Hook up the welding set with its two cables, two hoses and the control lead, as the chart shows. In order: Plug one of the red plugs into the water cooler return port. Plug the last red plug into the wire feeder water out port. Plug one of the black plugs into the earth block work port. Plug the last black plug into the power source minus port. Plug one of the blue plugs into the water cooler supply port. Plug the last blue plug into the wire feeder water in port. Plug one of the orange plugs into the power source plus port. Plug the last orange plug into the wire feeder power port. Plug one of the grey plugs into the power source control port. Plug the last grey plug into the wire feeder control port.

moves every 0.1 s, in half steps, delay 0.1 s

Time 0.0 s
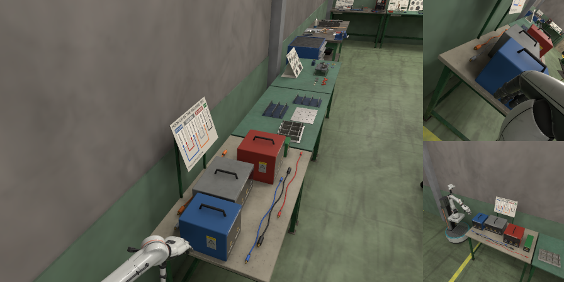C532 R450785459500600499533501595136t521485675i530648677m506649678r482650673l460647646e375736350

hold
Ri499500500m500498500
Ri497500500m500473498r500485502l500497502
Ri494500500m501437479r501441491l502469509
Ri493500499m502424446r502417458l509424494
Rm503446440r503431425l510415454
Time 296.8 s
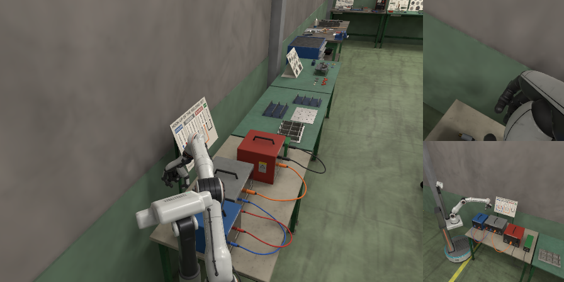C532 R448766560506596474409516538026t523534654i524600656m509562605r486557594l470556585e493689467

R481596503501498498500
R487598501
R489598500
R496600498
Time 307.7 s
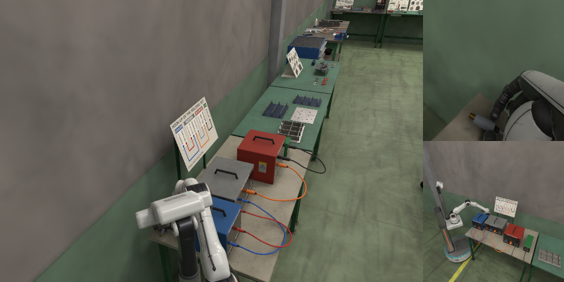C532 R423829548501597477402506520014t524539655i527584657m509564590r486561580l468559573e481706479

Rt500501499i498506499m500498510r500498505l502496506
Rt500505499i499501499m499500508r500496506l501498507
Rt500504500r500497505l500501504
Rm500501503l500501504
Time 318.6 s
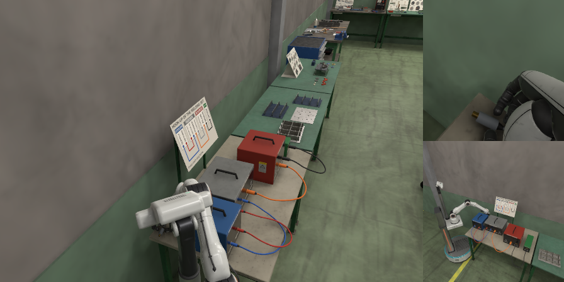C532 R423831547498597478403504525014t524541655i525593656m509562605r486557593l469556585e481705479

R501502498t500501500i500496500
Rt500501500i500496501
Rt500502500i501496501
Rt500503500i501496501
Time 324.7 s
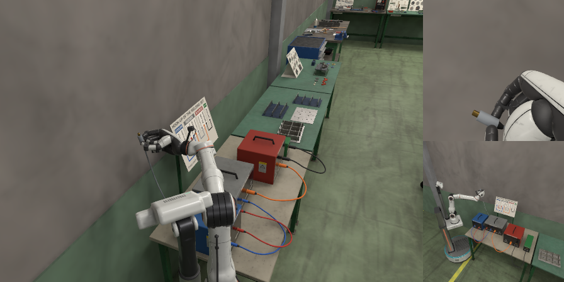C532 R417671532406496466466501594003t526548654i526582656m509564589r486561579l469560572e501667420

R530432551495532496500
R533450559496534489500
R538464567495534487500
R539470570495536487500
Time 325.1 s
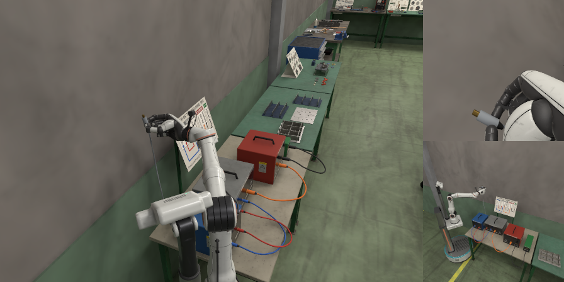C532 R423656544401499487487506599003t526548654i526582656m509564589r486561579l469560572e502667416

R535458559497536488500
R528436541500536491500
R519416511504538495500
R508406486507538499500
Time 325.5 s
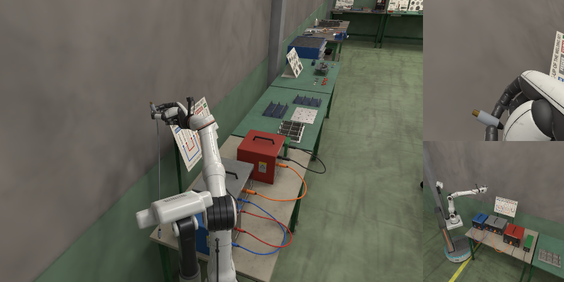C532 R430647558401507511512509599003t526548654i526582656m509564589r486561579l469560572e502667416

R504408476506534501500
R506416481506530501500
R509424489505528502500
R510424493507526508500
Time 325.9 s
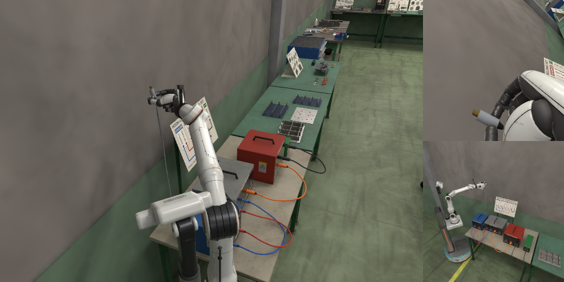C532 R432628556406506535535505594003t526548654i526582656m509564589r486561579l469560572e502667409

R510428498507524510500
R512428503508522512500
R515430507507522514500
R516430509507522514500
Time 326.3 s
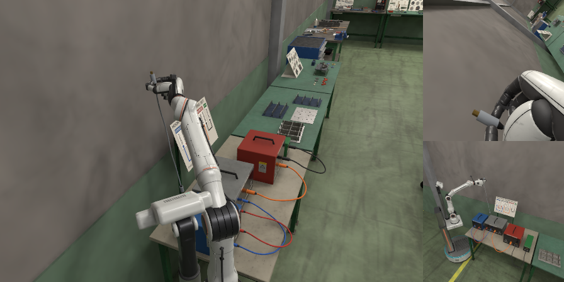C532 R435612556414498551551503586003t526548654i526582656m509564589r486561579l469560572e502667409

R517428510507524514500
R519430511506524516500
R519434511507522514500
R515444511508520512500
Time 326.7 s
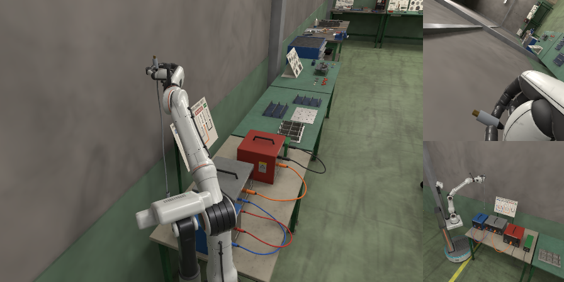C532 R439596559424488564564505577003t526548654i526582656m509564589r486561579l469560572e500667415

R513454510506516511500
R510464507505512509500
R509472504504508506500
R505482502502506505500
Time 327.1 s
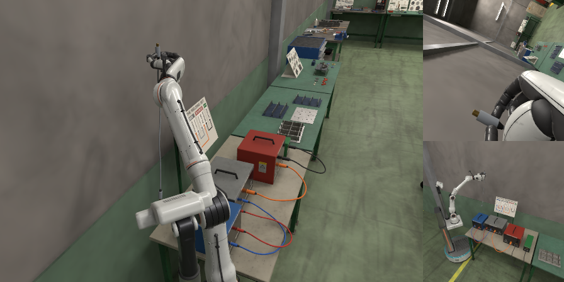C532 R442586562433480572572506569003t526548654i526582656m509564589r486561579l469560572e495668423

R504490502t502519492
hold
hold
hold
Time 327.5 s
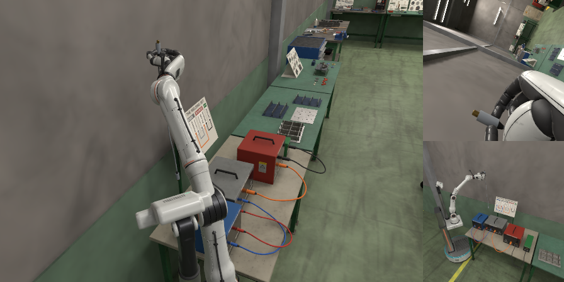C532 R442583562436478573574507567003t525548654i526582656m509564589r486561579l469560572e494669425

hold
hold
hold
hold
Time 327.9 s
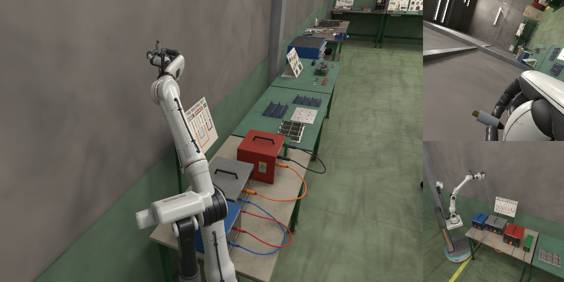C532 R442583562436478573574507567003t525548654i526582656m509564589r486561579l469560572e494669425

hold
hold
hold
hold
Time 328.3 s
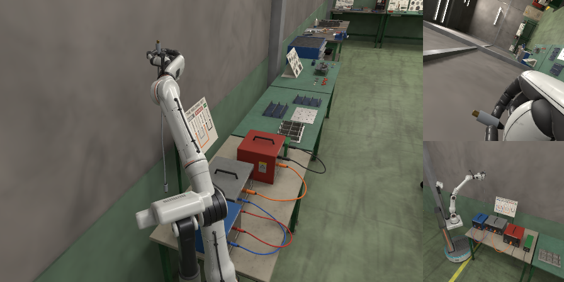C532 R442583562436478573574507567003t525548654i526582656m509564589r486561579l469560572e494669425

hold
hold
hold
hold
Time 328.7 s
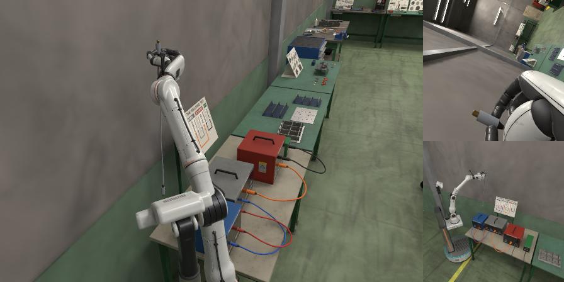C532 R442583562436478573574507567003t525548654i526582656m509564589r486561579l469560572e494669425

hold
hold
hold
hold
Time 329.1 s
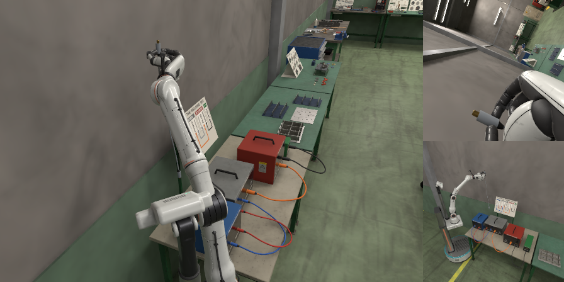C532 R442583562436478573574507567003t525548654i526582656m509564589r486561579l469560572e494669425

hold
hold
hold
hold
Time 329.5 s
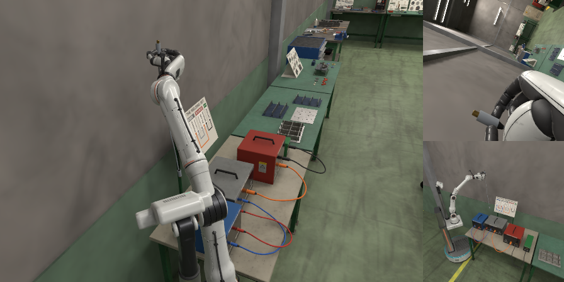C532 R442583562436478573574507567003t525548654i526582656m509564589r486561579l469560572e494669425

hold
hold
hold
hold
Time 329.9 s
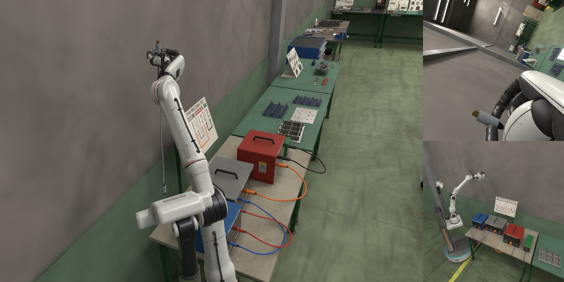C532 R442583562436478573574507567003t525548654i526582656m509564589r486561579l469560572e494669425

hold
hold
hold
B498498501
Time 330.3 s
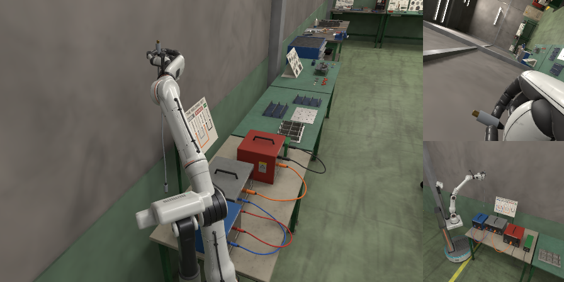C532 R442583562436478573574507567003t525548654i526582656m509564589r486561579l469560572e494669425

B493494503
B485488505
B478482508
B471476511
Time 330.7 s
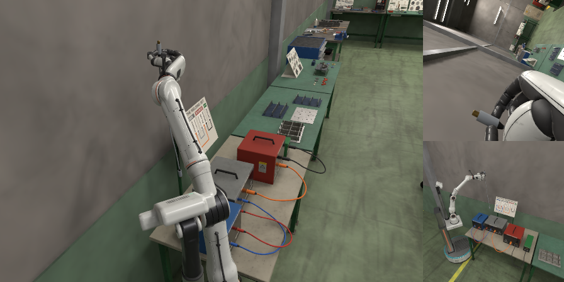C532 R444583561435478573574507567003t525548654i526582656m509564589r486561579l469560572e497669423

B466471513
B460466515
Rt502518493 B456461517
B452458519
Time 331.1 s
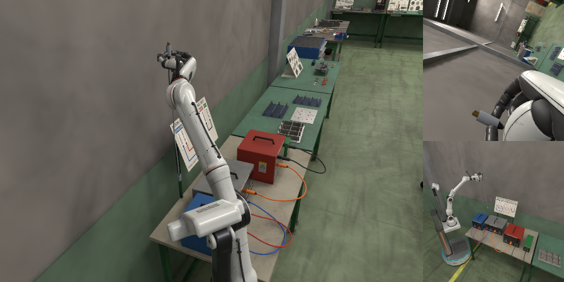C532 R456583551433478571571507570003t525548654i526582656m509564589r486561579l469560572e514669416

B449457520
B448456520
B448455520
B448455520
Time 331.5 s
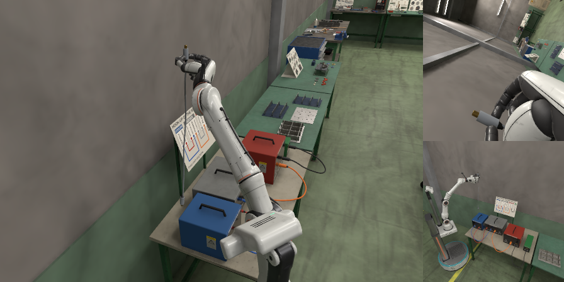C532 R474583538429478566567507574004t525548654i526582656m509564589r486561579l469560572e539669407

B450457520
B453459519
B456462517
B460466515
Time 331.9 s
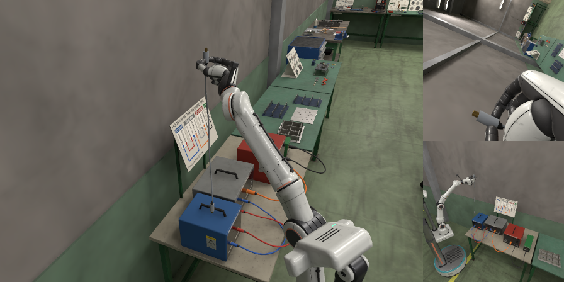C532 R493583526425478562562507578004t525548654i526582656m509564589r486561579l469560572e566669399

B465471513
B472476511
B478481509
B485487506
